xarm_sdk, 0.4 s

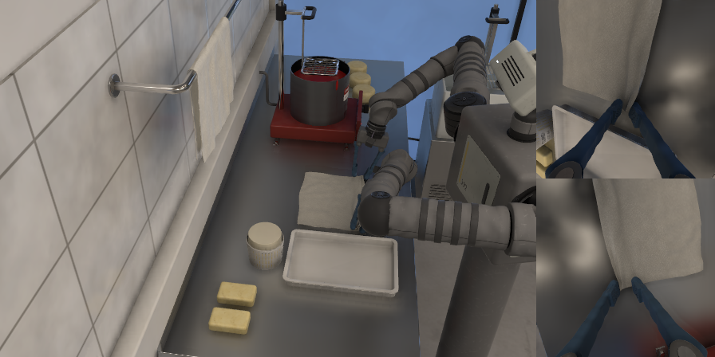R 250 -468 23, 24 11 -96, 94 -29 20, 25. L 324 -206 22, 36 -10 -93, -89 26 -38, 14. Camera 731 1034 1168, -9 -80 -60, -99 12 -2
right.set_servo_cartesian([250.1, -468.2, 22.9, 168.3, -10.0, 74.7])
right.set_gripper_position(168)
left.set_servo_cartesian([323.8, -206.3, 22.2, -157.9, 0.2, -106.0])
left.set_gripper_position(94)

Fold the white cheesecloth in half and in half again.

right.set_servo_cartesian([245.6, -467.5, 29.2, 168.4, -10.1, 74.7])
right.set_gripper_position(184)
left.set_servo_cartesian([318.9, -205.1, 29.7, -158.0, 0.1, -106.0])
left.set_gripper_position(185)
